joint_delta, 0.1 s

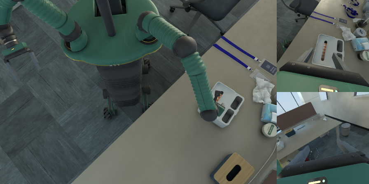R joints 94 14 -3 131 52 80 37, 238 -433 358, 81 30 -50, 30 -95 -9, 110. L joints 28 54 6 76 141 -71 134, 435 517 198, -43 39 -82, 67 74 0, 79. Torso joints 679. Base. Camera 751 133 1432, -31 -2 -95, 9 99 -5

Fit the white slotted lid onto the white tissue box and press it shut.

done
